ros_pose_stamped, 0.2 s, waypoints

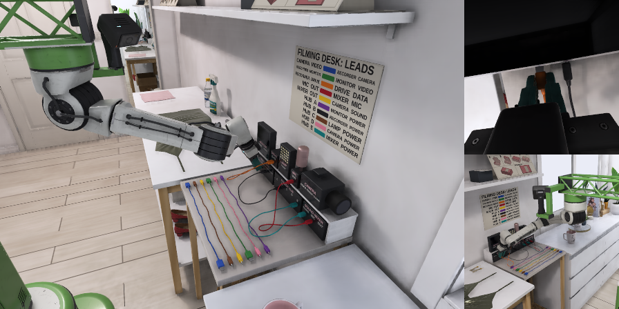R 944 158 849, 41 0 -91, 1 -100 0, 15. Base. Camera 473 -799 1492, 30 82 -48, 94 -35 -1
pose: {position: {x: 0.9444, y: 0.1585, z: 0.8490}, orientation: {x: 0.977, y: 0.003, z: 0.212, w: 0.000}}
gripper: {position: 0.0149}
base: {forward: 0.0000, left: 0.0000, turn_left: 0.000}

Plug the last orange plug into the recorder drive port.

pose: {position: {x: 0.9495, y: 0.1577, z: 0.8486}, orientation: {x: 0.977, y: 0.003, z: 0.214, w: 0.000}}
gripper: {position: 0.0000}
base: {forward: 0.0001, left: 0.0000, turn_left: 0.000}
